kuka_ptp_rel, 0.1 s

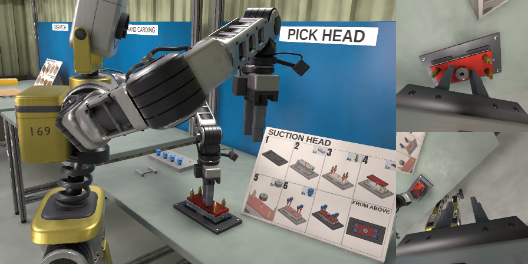R joints 129 59 -100 105 -64 107 -132, 379 -278 372, 0 0 -100, 0 -100 0, 40. L joints 90 23 -112 107 -97 69 -94, 373 59 60, 0 0 -100, 1 -100 0, 38. Torso joints 479. Base. Camera 133 -929 563, 19 94 -27, 98 -19 3

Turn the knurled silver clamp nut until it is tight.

L: PTP_REL {A1 -0.60, A2 0.19, A3 0.58, A4 -0.04, A5 -0.40, A6 0.51, A7 11.49}
